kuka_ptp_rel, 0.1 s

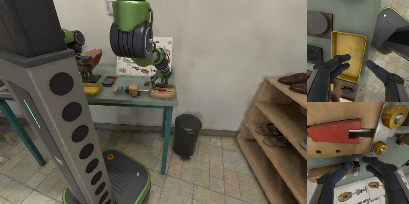R joints -15 -10 82 -25 -45 -85, 453 -99 833, 23 44 -87, -58 77 24, 23, tips 0 -19 146, 12 18 147, -12 26 146. L joints 10 -42 114 11 -101 20, 148 220 882, 15 8 -98, -85 -50 -17, 36, tips 0 27 145, 12 -25 146, -12 -26 146. Torso joints 815. Base. Camera -292 -503 1265, 72 42 -56, 52 -86 2

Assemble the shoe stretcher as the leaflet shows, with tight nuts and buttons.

R: PTP_REL {A1 0.01, A2 0.08, A3 -0.18, A4 -0.04, A5 0.10, A6 0.05}
R: GRIP(23.4)
